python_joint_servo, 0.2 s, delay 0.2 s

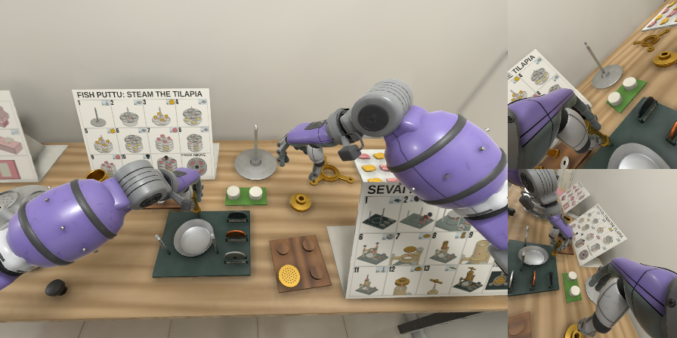R joints 52 40 -40 112 61 -76 -1, 451 -102 234, 0 0 -100, 65 76 0, 60, tips 15 10 124, 24 85 125, 7 85 125, -10 40 66. L joints 41 48 -53 111 28 -62 41, 449 162 106, 1 1 -100, -97 26 -1, 8, tips 14 -34 124, 24 -55 126, 6 -59 125, -11 -43 56. Torso joints 526. Base. Head 0 48. Camera 98 0 621, 67 0 -74, 0 -100 0
right.servo_j([0.910, 0.703, -0.696, 1.954, 1.056, -1.332, -0.009])
right.gripper.move(0.060)
right.move_thumb(0.015, 0.010, 0.124)
right.move_index(0.024, 0.085, 0.125)
right.move_middle(0.007, 0.085, 0.125)
right.move_ring(-0.010, 0.040, 0.066)
left.servo_j([0.715, 0.831, -0.923, 1.937, 0.487, -1.075, 0.714])
left.gripper.move(0.008)
left.move_thumb(0.014, -0.034, 0.124)
left.move_index(0.024, -0.055, 0.126)
left.move_middle(0.006, -0.059, 0.125)
left.move_ring(-0.011, -0.043, 0.056)
torso.move(0.526)
base.move(0.000, 0.000, 0.000)
head.move(-0.001, 0.838)

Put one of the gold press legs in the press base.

right.gripper.move(0.059)
left.servo_j([0.667, 0.798, -0.940, 1.858, 0.426, -0.994, 0.713])
left.gripper.move(0.000)
left.move_thumb(0.015, -0.047, 0.120)
left.move_index(0.022, -0.048, 0.124)
left.move_middle(0.006, -0.051, 0.122)
head.move(-0.001, 0.837)
